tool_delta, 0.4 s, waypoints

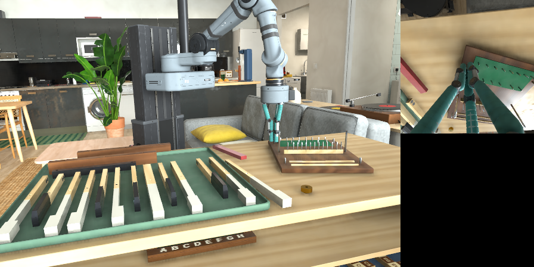R 270 267 1094, 1 100 -1, 61 1 79, 5. Base. Camera 303, -1 21 98, 100 4 0

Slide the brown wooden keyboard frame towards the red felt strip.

R505501500500502500495 B500500500
